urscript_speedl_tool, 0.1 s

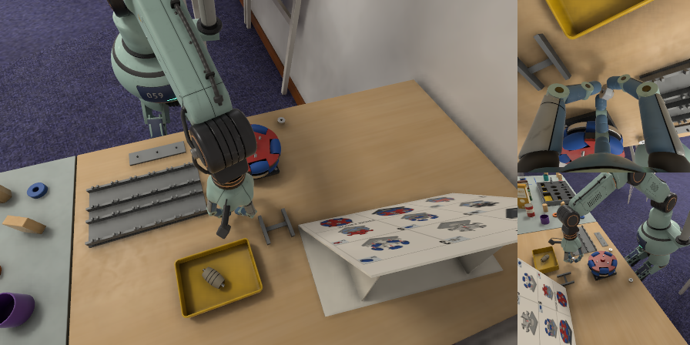R -44 532 218, -1 100 1, -83 -1 56, 15, tips 0 -13 142, 16 4 144, -17 4 145. Base. Camera 572, 2 86 50, 100 -3 0

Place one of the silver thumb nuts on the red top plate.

speedl(in_tool([-0.036, -0.018, -0.162, 0.09, 0.26, -0.96]), a=5)
rq_move(254)
set_thumb([0.000, 0.000, 0.000])
set_index([0.000, 0.000, 0.000])
set_middle([0.000, 0.000, 0.000])
set_base([0.000, 0.000, 0.00])
